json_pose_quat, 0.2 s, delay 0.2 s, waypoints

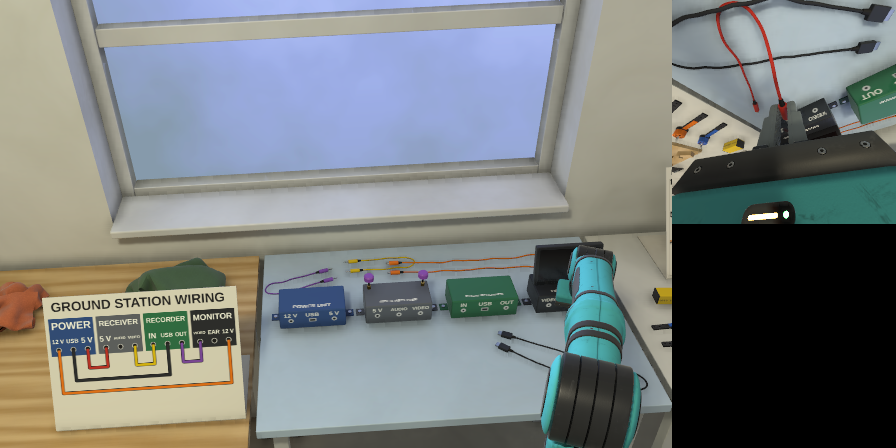R 705 52 107, 35 4 -94, -12 99 0, 11. Camera -576 39 1253, 72 36 -59, 42 -91 -3
{"arm": {"position": [0.705, 0.052, 0.107], "rotation": [0.176, -0.058, 0.983, 0.009], "gripper": 0.011}}

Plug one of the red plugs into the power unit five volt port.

{"arm": {"position": [0.618, 0.122, 0.137], "rotation": [0.172, -0.063, 0.983, 0.014], "gripper": 0.000}}
